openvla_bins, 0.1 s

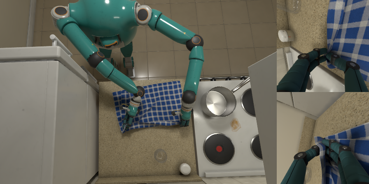R -74 216 1087, -33 92 20, -24 -28 93, 0, tips 0 -6 146, 12 6 147, -12 5 147. L 274 202 1094, 3 74 67, -7 -67 74, 0, tips 0 16 142, 12 3 144, -12 3 144. Camera 1152, -1 -19 -98

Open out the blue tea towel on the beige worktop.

128 128 127 128 128 128 0 128 124 131 128 132 130 128 132 130 128 128 128 128 128 128 0 128 131 130 128 124 130 128 124 130
